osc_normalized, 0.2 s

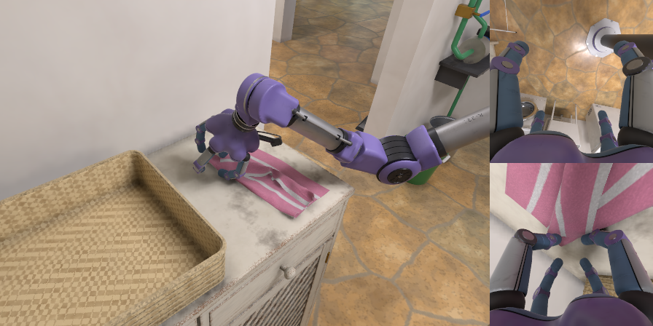R 751 -472 1036, 33 -38 -87, 78 62 3, 60, tips 0 -40 179, 39 0 179, 0 40 179, -40 0 179. L 328 364 1309, 0 0 -100, 0 -100 0, 195, tips 0 110 179, 110 0 179, 0 -110 179, -110 0 179. Camera 851 246 1632, -19 -74 -64, -98 22 4

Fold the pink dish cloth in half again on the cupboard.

[0.002, 0.003, -0.003, 0.000, 0.000, 0.000, 0.39, 0.000, 0.000, 0.000, 0.000, 0.000, 0.000, 0.000, 0.000, 0.000, 0.000, 0.000, 0.000, 0.000, 0.000, 0.000, 0.000, 0.000, 0.000, -1.00, 0.000, 0.000, 0.000, 0.000, 0.000, 0.000, 0.000, 0.000, 0.000, 0.000, 0.000, 0.000]
